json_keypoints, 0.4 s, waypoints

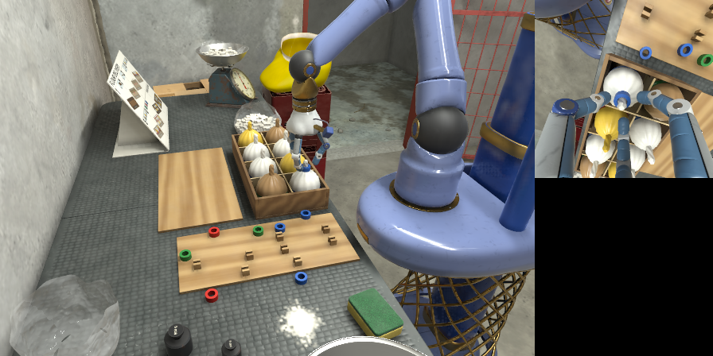R 309 -178 131, -3 2 -100, 99 -15 -3, 43, tips 0 -30 146, 26 15 147, -26 14 146. Base. Camera 591 661 632, -18 -83 -53, -98 22 -1
{"arm": {"points": [312.6, -180.7, 250.5, 277.5, -173.6, 131.7, 340.0, -183.2, 129.5], "thumb": [0.0, -29.6, 146.5], "index": [25.9, 14.7, 146.8], "middle": [-25.7, 14.4, 146.4]}, "base": [0.0, 0.0, 0.000]}

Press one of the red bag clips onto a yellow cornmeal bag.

{"arm": {"points": [334.0, -173.0, 287.0, 299.2, -166.0, 168.1, 361.7, -175.7, 166.0], "thumb": [0.0, -30.2, 146.4], "index": [25.9, 14.8, 146.9], "middle": [-25.5, 14.2, 146.2]}, "base": [0.0, 0.1, 0.000]}
